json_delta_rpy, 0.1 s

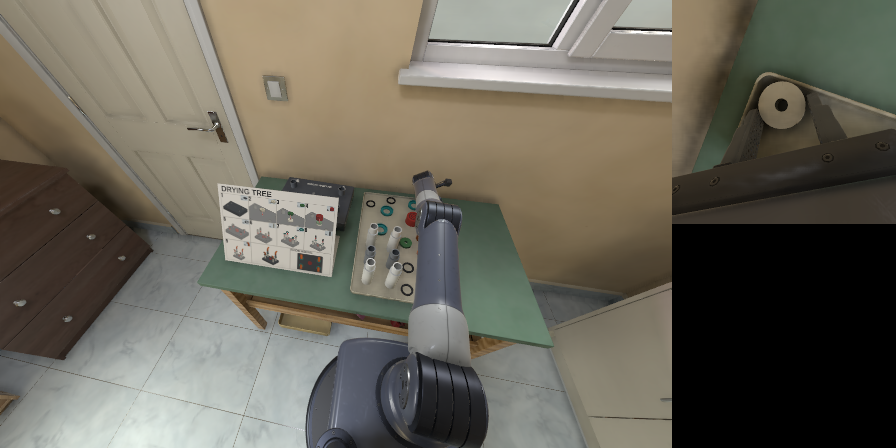R 809 -154 21, 32 -46 -83, -82 -58 0, 51. Base. Head 10 51. Camera 18 166 769, 63 11 -77, 17 -99 0

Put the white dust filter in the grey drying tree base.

{"arm": {"position": {"x": -0.1, "y": 0.0, "z": -0.7}, "rotation": {"roll": 0.0, "pitch": -0.2, "yaw": 0.0}}}
